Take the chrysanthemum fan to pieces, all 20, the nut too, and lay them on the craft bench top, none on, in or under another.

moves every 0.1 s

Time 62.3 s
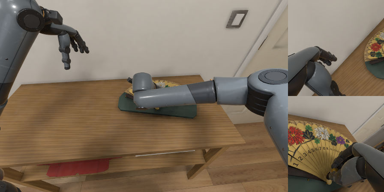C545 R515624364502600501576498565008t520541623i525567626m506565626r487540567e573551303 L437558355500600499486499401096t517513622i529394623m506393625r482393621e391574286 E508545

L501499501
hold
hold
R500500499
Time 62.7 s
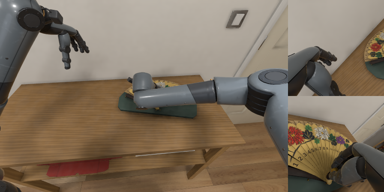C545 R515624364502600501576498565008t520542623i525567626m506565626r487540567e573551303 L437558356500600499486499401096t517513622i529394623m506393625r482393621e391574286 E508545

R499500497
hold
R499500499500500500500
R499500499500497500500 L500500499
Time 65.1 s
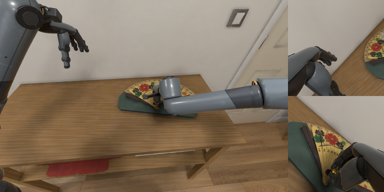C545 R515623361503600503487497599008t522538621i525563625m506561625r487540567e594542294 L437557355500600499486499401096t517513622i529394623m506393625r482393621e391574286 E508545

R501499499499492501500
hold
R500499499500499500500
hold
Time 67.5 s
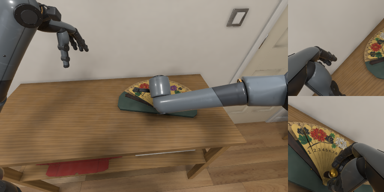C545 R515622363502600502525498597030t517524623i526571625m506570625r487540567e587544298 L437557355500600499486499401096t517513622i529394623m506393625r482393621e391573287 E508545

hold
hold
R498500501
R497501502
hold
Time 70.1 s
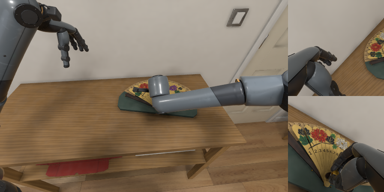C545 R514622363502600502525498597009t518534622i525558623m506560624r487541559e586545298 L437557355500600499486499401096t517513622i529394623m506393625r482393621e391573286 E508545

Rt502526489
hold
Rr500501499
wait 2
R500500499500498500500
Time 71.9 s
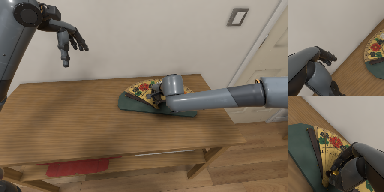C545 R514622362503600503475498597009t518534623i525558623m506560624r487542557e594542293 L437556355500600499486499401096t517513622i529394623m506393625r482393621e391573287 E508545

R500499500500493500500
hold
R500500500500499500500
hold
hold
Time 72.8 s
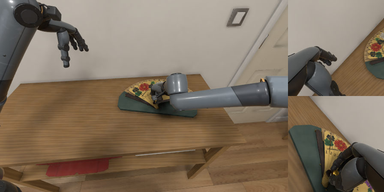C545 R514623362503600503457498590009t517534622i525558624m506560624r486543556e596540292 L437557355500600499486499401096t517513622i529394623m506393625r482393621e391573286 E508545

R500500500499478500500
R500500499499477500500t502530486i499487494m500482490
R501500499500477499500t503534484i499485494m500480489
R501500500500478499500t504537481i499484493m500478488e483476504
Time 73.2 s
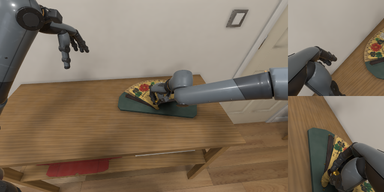C545 R515624361502600504429499570008t517534622i524557623m506560624r486543556e593533292 L437558355500600499486499401096t517513622i529394623m506393625r482393621e391574286 E508545

R501499501500480499500e489490503
R500499500500481499500t504537480e503513501
R501500499499479499500 L500499500
R502500500499478500500t504536481 L501499500
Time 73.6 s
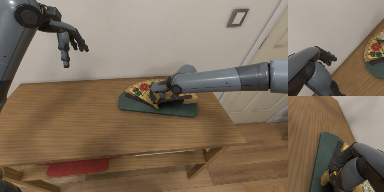C545 R515623361502600505411500546007t517535622i524557623m506560624r486543556e593535293 L437557355500600499486499401096t517513622i529394623m506393625r482393621e391573286 E508545

R501500499499477500500t503534483i499486494m500479488
R500499499500477499500t504536480i499485493m500477487
R500499500500477499500t504536481m500478488
R500500500500477499500t503534482i499486494m500479488
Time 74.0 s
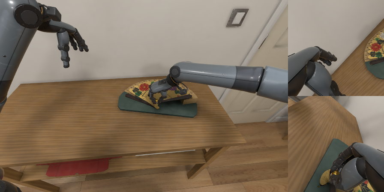C545 R516623361501600505401500513007t517535622i524556623m506560624r486543556e593547295 L437557355500600499486499401096t517513622i529394623m506393625r482393621e391573286 E508545

R500500500499477499500t504536481i499485494m500477488e484512509
R500500500499477499500
R500500500500478499500t503533484i499488495m500479489
R500500500500478499500t504536481i499486493m500478487
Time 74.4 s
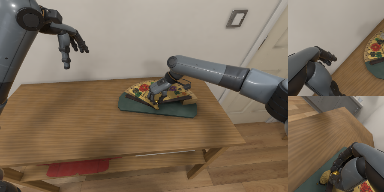C545 R517624361500600505402501479007t517535622i524556623m506560624r486543556e586553298 L437558355500600499486499401096t517513622i529394623m506393625r482393621e391574286 E508545

R500500501500477499500t503533483i499488494m500479488
R500500501500478498500t504536481i499486494m500477487
R500500501500481498500
R500499500500485499500
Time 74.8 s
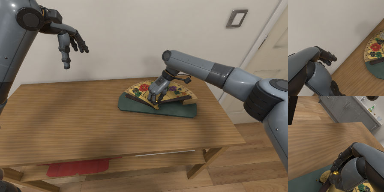C545 R517624361499600504414502449007t517535622i524556623m506560624r486543556e576556302 L437558355500600499486499401096t517513622i529394623m506393625r482393621e391574286 E508545

R500500500500492499500
R500500501500497499500
Rt503533484i499489495m500479489
Rt503534482i499488494m500479488
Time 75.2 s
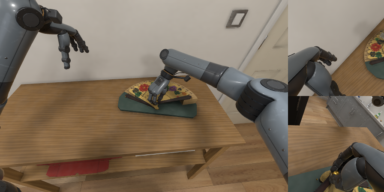C545 R517624361499600504419502442007t517535622i524556623m506560624r486543556e573557302 L437558355500600499486499401096t517513622i529394623m506393625r482393621e391574286 E508545

Rt501526489i499492496m500483491
Rt500513496i500496499m500492497
Rt501500500i500500501m500499500
Rt500499500i500501500m500501500
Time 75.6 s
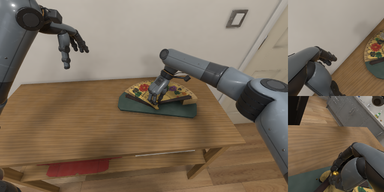C545 R517624361499600504419502442011t517532623i524557624m506561625r486543556e573557302 L437558355500600499486499401096t517513622i529394623m506393625r482393621e391574286 E508545

Rt500499499i500501499m500501499
Rt500499499i500502499m500502499
Rt500498499i500504500m500503500
Rt500491500i501512501m500510500r500498504
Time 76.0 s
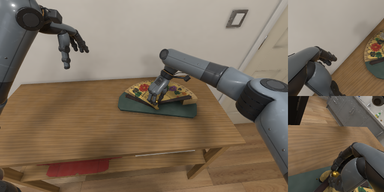C545 R517624361500600504419502442017t517530622i525561623m506564624r486543556e573557302 L437558355500600499486499401096t517513622i529394623m506393625r482393621e391574286 E508545

Rt500490501i501514502m500508501r500499505
Rt500494501i501508501r500499505
R501500499r500499506
R501499499r500499505 L501500500
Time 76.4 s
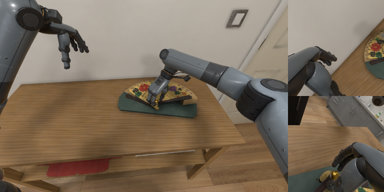C545 R517624361500600504419502442033t517522623i526571624m506571625r487541564e573557302 L437558355500600499486499401096t517513622i529394623m506393625r482393621e391574286 E508545

R500498500500501500500r500499504
R499497500500506500500e506494499
R500498500500512500500
R501499500500521501500
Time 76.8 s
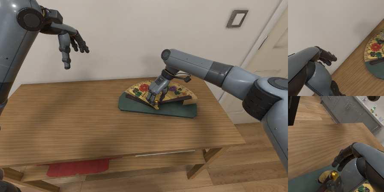C545 R517623361500600504412502453033t517522623i526571624m506571625r487540566e576555302 L437558355500600499486499401096t517513622i529394623m506393625r482393621e391574286 E508545

R500500499500530501500
R500500499501534501500e533487487
R500500499501534501500 Le500501502
R500500499501534502500e524479488
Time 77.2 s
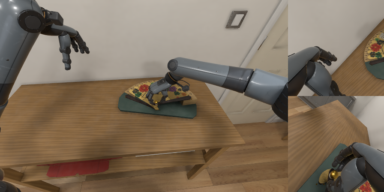C545 R516623361502600504400502502033t517522623i526571624m506571625r487540566e589551297 L437558355500600499486499401096t517513622i529394623m506393625r482393621e391574286 E508545

R499501499500535501500 L498500500
R499498501501533501500
R498501499501531501500e498464495
R499500500501527501500e484455499
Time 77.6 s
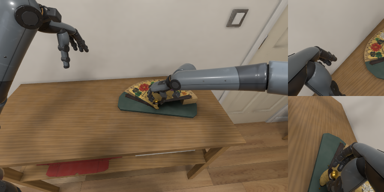C545 R515622361503600504412500548033t517522623i526571624m506571625r487540566e593536294 L437557355500600499486499401096t517513622i529394623m506393625r482393621e391573286 E508545

R500499501500522501500
R500499500500519501500e495484498 L500500500
R500501498500518501500
R501501499500522501500
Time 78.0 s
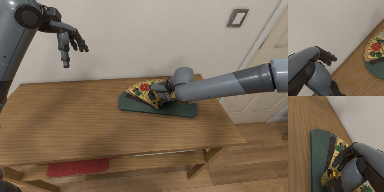C545 R515622361503600503430500572033t517522623i526571624m506571625r487540566e591528293 L437557355500600499486499401096t517513622i529394623m506393625r482393621e391574286 E508545

R501500501501529501500 L502499500
R500500501501533501500
R500499502501535501500
R498499501501535501500e491511508
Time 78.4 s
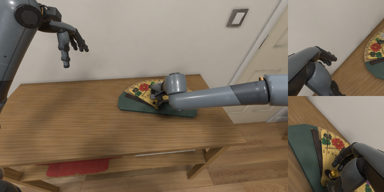C545 R515622363503600503473498596033t517522623i526571624m506571625r487540566e595539293 L437557355500600499486499401096t517513622i529394623m506393625r482393621e391574286 E508545

R498500501501535501500
R499500500501534501500
R500501500500534501500e478506512
R500501500500534500500
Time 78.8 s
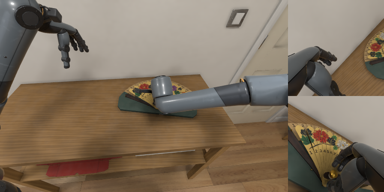C545 R515622364502600502525497597033t517522623i526571624m506571625r487540566e588543297 L437557355500600499486499401096t517513622i529394623m506393625r482393621e391573286 E508545

R499501500500535500500
R499501500500535501500e471507512
R499501500499534501500
R500500500499530500500
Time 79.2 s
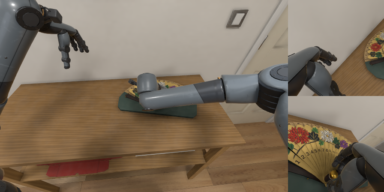C545 R515623364501600501569498572033t517522623i526571624m506571625r487540566e577547302 L437558355500600499486499401096t517513622i529394623m506393625r482393621e391574286 E508545

R500501499499524500500
R499500500500515500500
hold
R501500499500501499500
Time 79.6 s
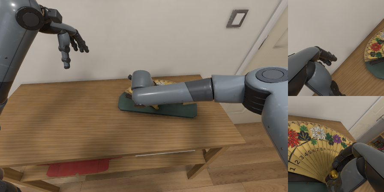C545 R515623364501600501582498558033t517522623i526571624m506571625r487540566e571550303 L437558355500600499486499401096t517513622i529394623m506393625r482393621e391574286 E508545

hold
hold
R499501501
R499501502
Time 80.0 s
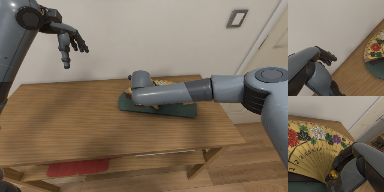C545 R515623364502600501582498558033t517522623i526571624m506571625r487540566e571550303 L437558355500600499486499401096t517513622i529394623m506393625r482393621e391574286 E508545

hold
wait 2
Rt500504500i500496500m500495500
hold
Rt500504500i500496500m500494500
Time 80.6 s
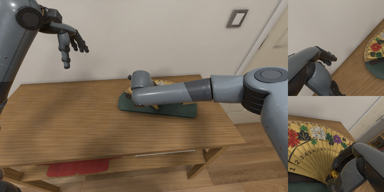C545 R515624365502600501582498558027t517525623i525568624m506568625r487540566e570550303 L437558355500600499486499401096t517513622i529394623m506393625r482393621e391574286 E508545

Rt500503500i500496500m500494500
Rt499503500i500496500m500495500
Rt499503500i500496500m500494499
Rt500503500i500496500m500494499
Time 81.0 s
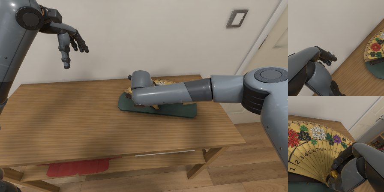C545 R515624365502600501582498558018t517528623i525564624m506561625r487540566e570550303 L437558355500600499486499401096t517513622i529394623m506393625r482393621e391574286 E508545

Rt500504500i500496500m500495500
R500500500t500501500i500496500m500501500
Rt500499500i500496500
Rt501506498i500498499m500496498
Rt502520494i499492497m500489496r500500498
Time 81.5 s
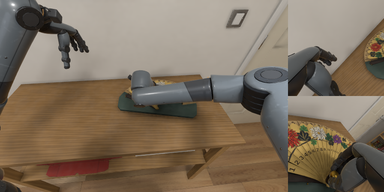C545 R515624365502600501582498558013t517530623i525560624m506559624r487540566e570550303 L437558355500600499486499401096t517513622i529394623m506393625r482393621e391574286 E508545

Rt502522493i499491497m500489496r500500497
Rt503523492i499490496m500488495
Rt503524491i499488495m500487494r500500497
R500500500500499500500r500500497
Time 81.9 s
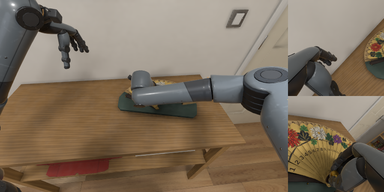C545 R515624365502600501581498558011t517532623i525559624m506558624r487540562e570550303 L437558355500600499486499401096t517513622i529394623m506393625r482393621e391574286 E508545

R501500499500495500500i499489496
R501499498500490500500r500500497
R501499498500484500500e513492497
R501500499500480500500t503526490i499487495m500487494r500501497 Le500501501
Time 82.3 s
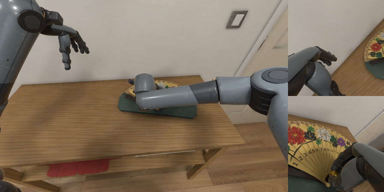C545 R515625364502600501569498572009t518533623i525560624m506557624r487540559e574550302 L437560355500600499486499401096t517513622i529394623m506393625r482393621e391575285 E508545

R501500499500478500500e517492494
R501500499499477499500t502529488i499485494m500486493 Le500502503
R500499500499477499500t502532486i499483493m500485492r500501499
R500499500500477500500t501528488i499485494m500486493
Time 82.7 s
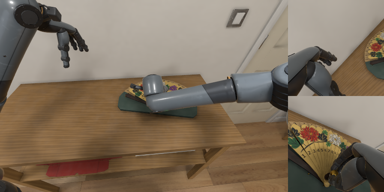C545 R515623364503600501541498591008t518533623i525560624m506557624r487542557e581544300 L437557355500600499486499401096t517513622i529394623m506393625r482393621e391573286 E508545

R500501498500477500500t501525490i499486495m500488494r500501499
R499499500500477500500t501528488i499485494m500486493
R499499500500477500500t502531486i499483493m500484492 L500500500
R500499500500477500500t500525489i499486494m500487493
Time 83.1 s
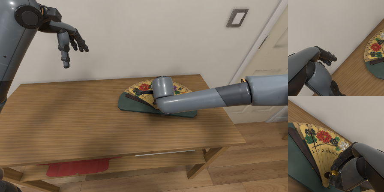C545 R514623363503600502507497600009t518533623i525560624m506557624r486543556e588543297 L437557355500600499486499401096t517513622i529394623m506393625r482393621e391573286 E508545

R501500499500477500500t500521491i499488495m500489494
R501499499499477500500e512493492
R500499499499477500500t500523491i499487495
R500499500500478500500t500527489i499486495m500487493
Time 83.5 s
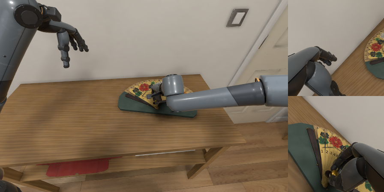C545 R514623362503600503472498596009t518533623i525559624m506557624r486543556e594540293 L437557355500600499486499401096t517513622i529394623m506393625r482393621e391573286 E508545

R500500500500478500500t500522492i499489496m500489495e505491495
R500499500500478500500t500522492
R501499500500482500500t501524491i499488496m500488494
R501499500500487500500t501526490i499487495
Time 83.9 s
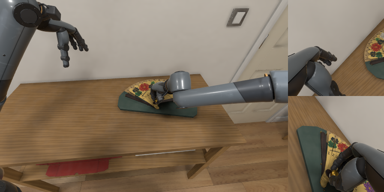C545 R515622362502600504445498584009t517533623i525559624m506557624r486543556e595536292 L437556355500600499486499401096t517513622i529394623m506393625r482393621e391573287 E508545

R500499500499493500500t501525490m500487493
hold
R500500500500500500500
hold
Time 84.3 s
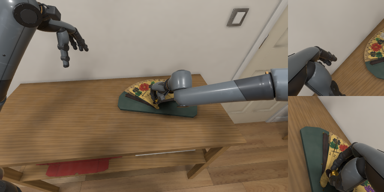C545 R515622362502600504442498581009t517533623i525559624m506557624r486543556e595535292 L437556355500600499486499401096t517513622i529394623m506393625r482393621e391573287 E508545

hold
hold
R500500499500495500500
R500500499500490499500
R500500500499484499500
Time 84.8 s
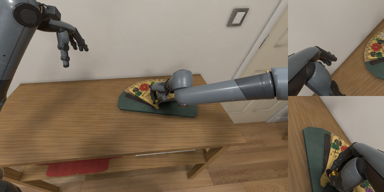C545 R515622362502600504436498577009t517533623i525559624m506557624r486543556e594533292 L437556355500600499486499401096t517513622i529394623m506393625r482393621e391573286 E508545

R500500500499479499500e481474505
R500499500500480499500t500527489i499486495m500486493e487485504
R500499500500482499500t501530487i499485494m500485492e502508502
R500500499500480499500t501529488
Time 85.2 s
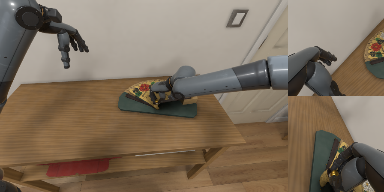C545 R515623362502600504417500555009t516533623i525559624m506557624r486543556e590530294 L437558355500600499486499401096t517513622i529394623m506393625r482393621e391574286 E508545

R501500499500478499500t501527489i499487495m500486493
R501500499499477499500
R500499500499476500500t502528488i499486494m500485492
R500499500500477500500t503531486i499484494m500484491
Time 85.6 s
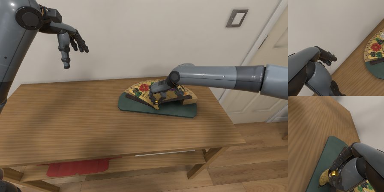C545 R516623361501600504403500524009t516533623i525559624m506557624r486543556e593544294 L437558355500600499486499401096t517513622i529394623m506393625r482393621e391574286 E508545

R500500500500477499500
R500500500500477499500
R500500500500476499500i499485493e482511509
R500500500500477499500 Le500501501
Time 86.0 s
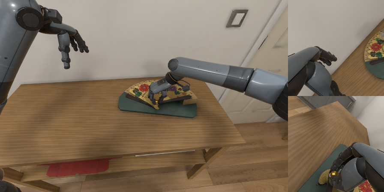C545 R516625361500600505401500489008t516533623i525558624m506557624r486543556e588552297 L437559355500600499486499401096t517513622i529394623m506393625r482393621e391574285 E508545

R500500500500477499500e478508510
R501501500500477498500
R500499501500477499500t502528488i499487495m500486492
R500500500499480499500t503531486i499485494m500484491
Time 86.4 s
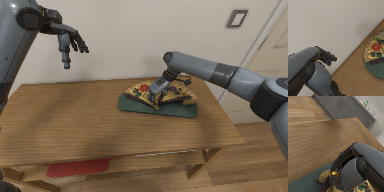C545 R517624361499600505410501456008t516533623i525558624m506557624r486543556e578555301 L437558355500600499486499401096t517513622i529394623m506393625r482393621e391574286 E508545

R500499500500485499500
R500499501500490499500
hold
hold
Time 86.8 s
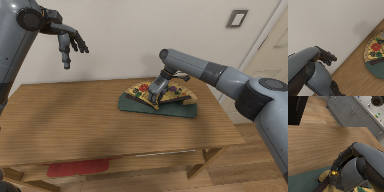C545 R517624361499600504419501442008t516533623i525559624m506557624r486543556e572557303 L437558355500600499486499401096t517513622i529394623m506393625r482393621e391574286 E508545

Rt502525490i499488495m500487493r500501500
Rt501521492i499490496m500489494
hold
Rm500488494
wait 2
Rt500511497i500494498m500494497
Rt500501500i500500501m500499500
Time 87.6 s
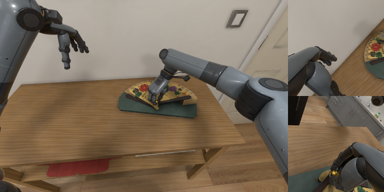C545 R517624361499600504418502442009t516532623i525559624m506557624r486543556e572556303 L437558355500600499486499401096t517513622i529394623m506393625r482393621e391574286 E508545

Rt500499500i500501500m500501500
Rt500499500i500502500m500502500
Rt500499499i500502499m500502499
Rt500498500i500502500m500502500
Rt500492500i501509500m500511500r500498504
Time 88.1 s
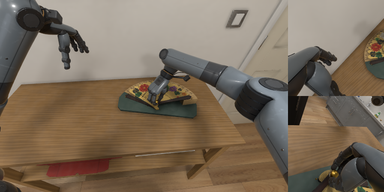C545 R517624362500600504418502442016t516530623i525562624m506561624r486543556e572556303 L437558355500600499486499401096t517513622i529394623m506393625r482393621e391574286 E508545

R500500500t500492500i501510500m500513500r500499505
Rt500495500i501507500m500508500r500499505
Ri500502500r500499505
R501499500r500499505
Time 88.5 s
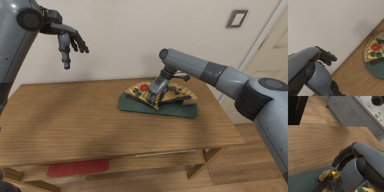C545 R517624362500600504418502442033t516523623i526571624m506572624r487542562e572556303 L437558355500600499486499401096t517513622i529394623m506393625r482393621e391574286 E508545

Rr500499504
R500499500500504500500
R500499499500511500500
R500500499501519500500e525493493
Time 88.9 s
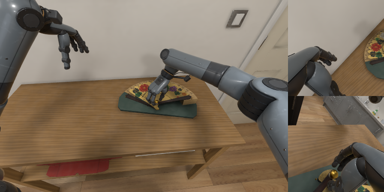C545 R517624362500600504414502449032t516523623i526571624m506571624r487541566e575556302 L437558355500600499486499401096t517513622i529394623m506393625r482393621e391574286 E508545

R501500499501528501500
R500499499500533502500e534488487
R501499499500535502500
R499499500501535501500
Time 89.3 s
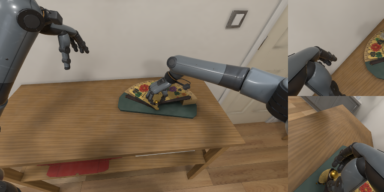C545 R517624361501600504400501493032t516523623i526571624m506571624r487541566e588551297 L437559355500600499486499401096t517513622i529394623m506393625r482393621e391575286 E508545

R499500500501534501500e517474489
R499500500501533501500
R500499500500530501500
R499498500501527501500
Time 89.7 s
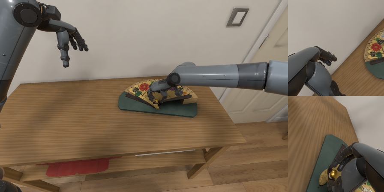C545 R516622362502600504409501541032t516523623i526571624m506571624r487541566e593536293 L437556355500600499486499401096t517513622i529394623m506393625r482393621e391573287 E508545

R500500500501524501500
R499500499500521501500e491478499
R499500499499519501500
R499501499500521501500
